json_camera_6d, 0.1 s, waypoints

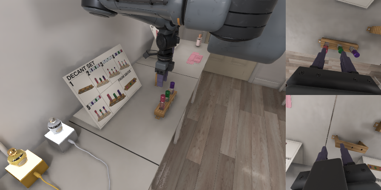R 192 -287 1103, 0 77 64, -4 64 -77, 42. L 97 -69 803, -1 77 64, 46 -57 68, 46. Camera 1440, 0 -77 -64
{"right": {"position": [0.192, -0.287, 1.103], "rotation": [0.999, 0.029, -0.028, -0.040, 0.637, -0.770], "gripper": 0.042}, "left": {"position": [0.097, -0.069, 0.803], "rotation": [-0.888, -0.300, 0.348, 0.459, -0.566, 0.684], "gripper": 0.046}}

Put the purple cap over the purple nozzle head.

{"right": {"position": [0.192, -0.287, 1.103], "rotation": [0.999, 0.029, -0.028, -0.040, 0.637, -0.770], "gripper": 0.042}, "left": {"position": [0.057, -0.045, 0.765], "rotation": [-0.883, -0.305, 0.356, 0.469, -0.564, 0.680], "gripper": 0.046}}
